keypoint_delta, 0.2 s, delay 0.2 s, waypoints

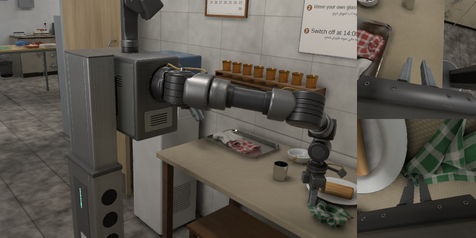R 504 676 1138, 0 100 0, -15 0 -99, 13. L 110 510 1604, 45 71 -55, -78 0 -63, 21. Base. Camera 689, 1 31 95, 100 -2 0

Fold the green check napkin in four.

R500504495498500496500500505 L502501500500500500500500500 B500500500
